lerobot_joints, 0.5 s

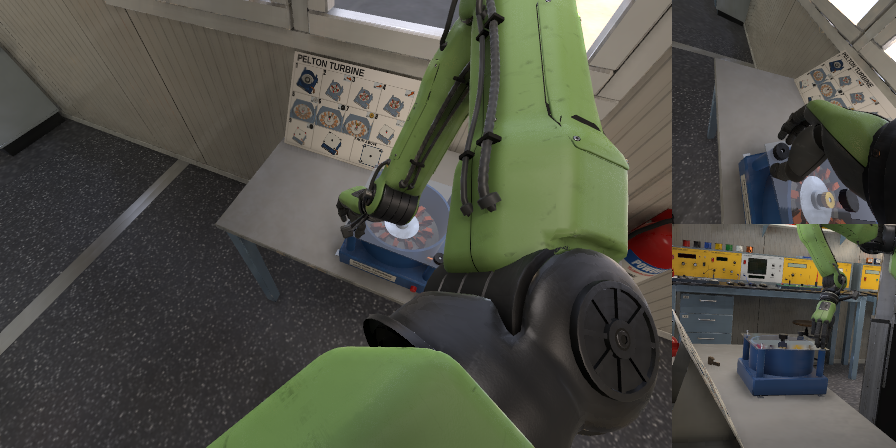R joints -63 132 136 -56 142, 372 -294 176, -5 -1 -100, 98 -21 -4, 40, tips 15 20 124, 24 75 126, 7 74 125, -10 41 62. Torso joints 746. Base. Head -37 57. Camera 105 -43 748, 43 -33 -84, -61 -80 0
{"j1.pos": -63.2, "j2.pos": 132.3, "j3.pos": 136.1, "j4.pos": -56.5, "j5.pos": 142.0, "grip.pos": 41, "thumb_x.pos": 15.0, "thumb_y.pos": 19.9, "thumb_z.pos": 124.3, "index_x.pos": 24.1, "index_y.pos": 74.8, "index_z.pos": 125.7, "middle_x.pos": 6.8, "middle_y.pos": 74.4, "middle_z.pos": 125.4, "ring_x.pos": -10.2, "ring_y.pos": 41.2, "ring_z.pos": 62.0, "t1.pos": 746.3, "forward.pos": 0.0, "left.pos": 0.0, "turn_left.pos": 0.0, "pan.pos": -37.3, "tilt.pos": 57.3}

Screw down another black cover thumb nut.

{"j1.pos": -58.9, "j2.pos": 125.2, "j3.pos": 132.8, "j4.pos": -43.5, "j5.pos": 125.7, "grip.pos": 41, "thumb_x.pos": 15.2, "thumb_y.pos": 19.5, "thumb_z.pos": 124.3, "index_x.pos": 24.0, "index_y.pos": 74.6, "index_z.pos": 125.7, "middle_x.pos": 6.8, "middle_y.pos": 74.5, "middle_z.pos": 125.4, "ring_x.pos": -10.2, "ring_y.pos": 40.2, "ring_z.pos": 66.0, "t1.pos": 749.1, "forward.pos": 0.0, "left.pos": 0.0, "turn_left.pos": 0.0, "pan.pos": -37.3, "tilt.pos": 57.3}
